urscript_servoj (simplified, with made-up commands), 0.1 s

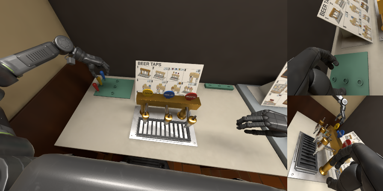R joints 107 114 -110 112 142 -72 -83, 251 -386 223, 14 38 -91, 31 86 40, 26, tips 15 26 124, 24 67 126, 7 68 126, -10 40 66, -21 39 60. L joints 94 63 -95 82 118 -60 -47, 516 331 214, 0 -1 -100, -53 85 0, 52, tips 15 -13 125, 24 -80 125, 6 -80 125, -10 -40 66, -21 -39 59. Torso joints 317. Base. Head 7 52. Camera 76 8 620, 60 7 -80, 12 -99 0
right: servoj([1.8632, 1.9961, -1.9200, 1.9540, 2.4824, -1.2563, -1.4538])
right: rq_move(185)
right: set_thumb([0.015, 0.026, 0.124])
right: set_index([0.024, 0.067, 0.126])
right: set_middle([0.007, 0.068, 0.126])
right: set_ring([-0.010, 0.040, 0.066])
right: set_little([-0.021, 0.039, 0.060])
left: servoj([1.6347, 1.1074, -1.6532, 1.4363, 2.0537, -1.0446, -0.8126])
left: rq_move(116)
left: set_thumb([0.015, -0.013, 0.125])
left: set_index([0.024, -0.080, 0.125])
left: set_middle([0.006, -0.080, 0.125])
left: set_ring([-0.010, -0.040, 0.066])
left: set_little([-0.021, -0.039, 0.059])
set_torso([0.317])
set_base([0.000, 0.000, 0.0000])
set_head([0.1187, 0.9021])

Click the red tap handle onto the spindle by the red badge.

right: servoj([1.8630, 1.9954, -1.9220, 1.9532, 2.4825, -1.2552, -1.4547])
right: set_thumb([0.015, 0.025, 0.124])
right: set_index([0.024, 0.066, 0.126])
left: servoj([1.5823, 1.1316, -1.6352, 1.3505, 2.0644, -1.0379, -0.8891])
left: rq_move(114)
left: set_thumb([0.015, -0.013, 0.124])
left: set_middle([0.006, -0.079, 0.125])
left: set_little([-0.021, -0.039, 0.060])
set_head([0.1164, 0.9017])
